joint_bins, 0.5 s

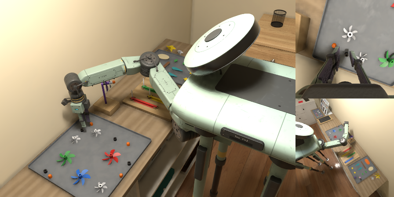R joints 36 109 -90 94 -71 89 32, 743 114 69, -1 0 -100, -44 90 0, 28. Torso joints 619. Base. Camera -98 742 1041, 44 -62 -65, -84 -54 -5

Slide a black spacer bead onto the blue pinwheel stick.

116 123 122 115 124 126 123 60 128 128 128 128
